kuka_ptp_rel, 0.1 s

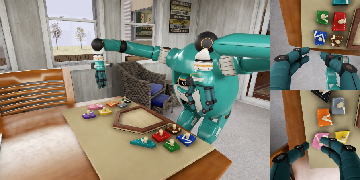R joints 117 72 -77 86 100 -93 -48, 582 -270 141, 0 0 -100, 2 100 0, 25, tips 0 -22 146, 12 20 147, -12 21 146. L joints 108 96 -63 121 -73 94 -37, 428 300 158, -1 0 -100, 0 -100 0, 25, tips 0 21 146, 12 -20 147, -12 -21 147. Torso joints 354. Base. Camera 942 640 403, -53 -79 -29, -83 56 0

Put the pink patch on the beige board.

R: PTP_REL {A1 0.12, A2 0.29, A3 0.19, A4 0.25, A5 0.14, A6 -0.31, A7 0.04}
R: GRIP(25.9)
L: PTP_REL {A1 -0.02, A2 -0.05, A3 -0.02, A4 -0.09, A5 -0.03, A6 0.00, A7 -0.05}
